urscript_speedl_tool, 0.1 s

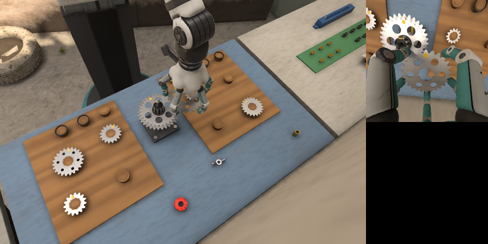R 40 586 403, 0 100 0, 98 0 -22, 105, tips 0 -65 147, 58 -19 147, 34 46 147, -35 48 146, -58 -20 147. Base. Camera 770, 4 88 47, 100 -5 0

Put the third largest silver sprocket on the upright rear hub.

speedl(in_tool([-0.060, -0.202, -0.035, 0.03, 0.02, 0.40]), a=5)
rq_move(109)
set_thumb([0.000, 0.000, 0.000])
set_index([0.000, 0.000, 0.000])
set_middle([0.000, 0.000, 0.000])
set_ring([0.000, 0.000, 0.000])
set_little([0.000, 0.000, 0.000])
set_base([0.000, 0.000, 0.00])
